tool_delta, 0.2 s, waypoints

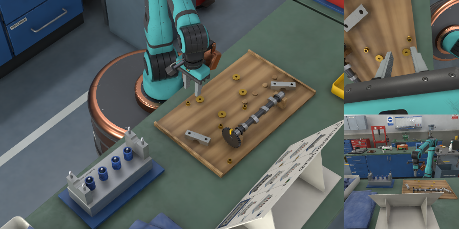R 35 1420 1305, -1 100 0, -71 0 71, 39. Camera 1533, -2 77 64, 100 2 0

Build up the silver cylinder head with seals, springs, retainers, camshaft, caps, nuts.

R459505529500499500500
